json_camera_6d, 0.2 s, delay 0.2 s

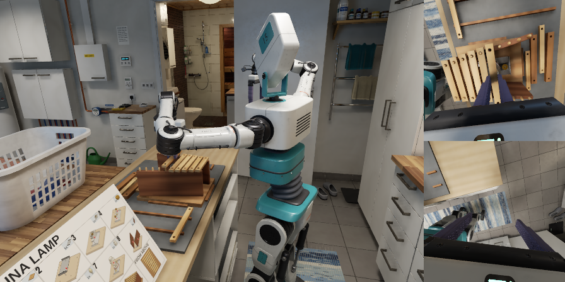R 272 -238 1648, 3 94 33, 60 -28 75, 128. L -179 65 1222, 3 94 33, -97 -5 24, 20. Base. Camera 647, -3 -94 -33
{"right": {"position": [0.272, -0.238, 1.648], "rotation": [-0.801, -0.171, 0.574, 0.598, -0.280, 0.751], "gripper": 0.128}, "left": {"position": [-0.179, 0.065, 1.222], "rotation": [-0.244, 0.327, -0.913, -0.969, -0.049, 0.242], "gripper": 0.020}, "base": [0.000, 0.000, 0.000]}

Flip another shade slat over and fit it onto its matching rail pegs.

{"right": {"position": [0.272, -0.238, 1.648], "rotation": [-0.801, -0.171, 0.574, 0.598, -0.280, 0.751], "gripper": 0.128}, "left": {"position": [-0.179, 0.073, 1.223], "rotation": [-0.252, 0.326, -0.911, -0.967, -0.052, 0.249], "gripper": 0.009}, "base": [0.000, 0.000, 0.000]}
